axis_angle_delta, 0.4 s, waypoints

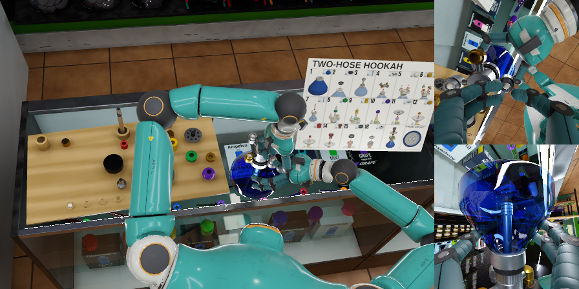R 408 32 86, 9 90 -42, -100 9 -2, 91, tips 0 -52 146, 12 63 147, -12 49 147. L 372 14 183, 1 0 -100, -72 -70 -1, 12, tips 0 15 130, 12 -14 131, -12 -13 131. Base. Camera -257 95 1190, 54 6 -84, 22 -97 7

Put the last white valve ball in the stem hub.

right position: -0.1 0.1 -0.8; rotation: -0.80 0.44 0.40 0.8; gripper: 7.6; thumb: 0.0 1.8 -0.1; index: 0.0 -1.3 0.2; middle: 0.0 -1.5 0.0
left position: -1.3 4.1 3.0; gripper: 1.2; thumb: 0.0 0.0 0.0; index: 0.0 0.0 0.0; middle: 0.0 0.0 0.0
base: 0.0 0.0 0.0
